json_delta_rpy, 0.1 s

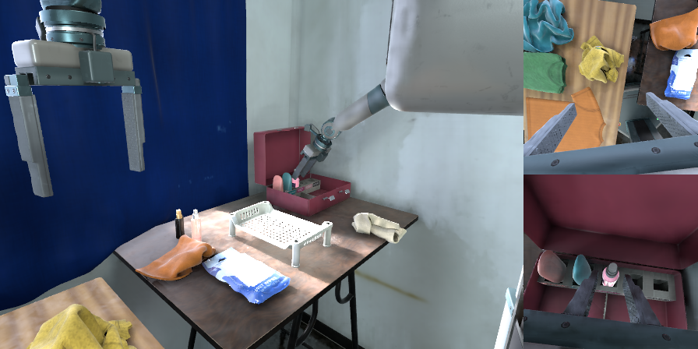R 566 -746 99, 55 -15 -82, -26 -97 0, 45. L 483 199 343, 0 0 -100, 0 -100 0, 128. Base. Camera 70 455 461, 47 -84 -27, -87 -49 1

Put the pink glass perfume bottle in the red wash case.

{"right": {"position": {"x": -8.5, "y": 10.9, "z": 12.5}, "rotation": {"roll": -0.1, "pitch": 0.1, "yaw": -0.1}, "grip": 0.40}}
